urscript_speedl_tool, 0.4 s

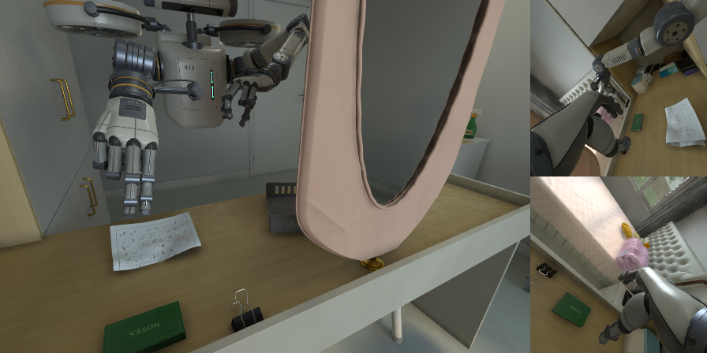R -193 162 346, -18 97 -15, 46 -5 -89, 96, tips 15 -12 123, 24 106 124, 6 107 125, -10 40 66, -21 39 59. L -74 93 657, -26 90 -35, 53 44 73, 44, tips 15 -17 124, 23 -76 126, 7 -77 125, -10 -41 66, -22 -40 59. Camera 438, 1 36 93, 100 -2 0

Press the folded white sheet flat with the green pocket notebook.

speedl(in_tool([0.003, -0.001, 0.009, 0.00, 0.00, 0.00]), a=5) # right
rq_move(0) # right
set_thumb([0.000, 0.000, 0.000]) # right
set_index([0.000, 0.000, 0.000]) # right
set_middle([0.000, 0.000, 0.000]) # right
set_ring([0.000, 0.000, 0.000]) # right
set_little([0.000, 0.000, 0.000]) # right
speedl(in_tool([0.000, 0.005, 0.010, 0.00, 0.00, 0.00]), a=5) # left
rq_move(138) # left
set_thumb([0.000, 0.000, 0.000]) # left
set_index([0.000, 0.000, 0.000]) # left
set_middle([0.000, 0.000, 0.000]) # left
set_ring([0.000, 0.000, 0.000]) # left
set_little([0.000, 0.000, 0.000]) # left
